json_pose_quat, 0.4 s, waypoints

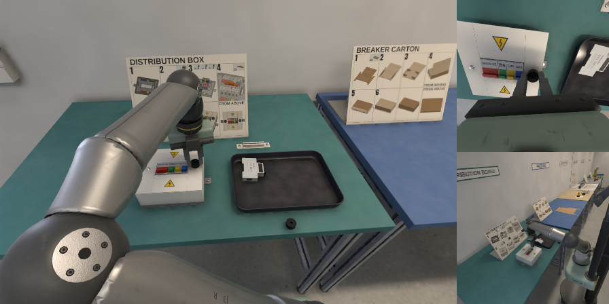R 450 208 99, -1 1 -100, 20 -98 -1, 23. Base. Camera 15 144 547, 72 -5 -69, -8 -100 0
{"arm": {"position": [0.450, 0.208, 0.099], "rotation": [0.003, -0.995, -0.099, 0.005], "gripper": 0.023}, "base": [0.000, 0.000, 0.000]}

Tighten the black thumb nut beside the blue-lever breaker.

{"arm": {"rotation": [0.000, -0.940, 0.342, 0.003], "gripper": 0.015}}
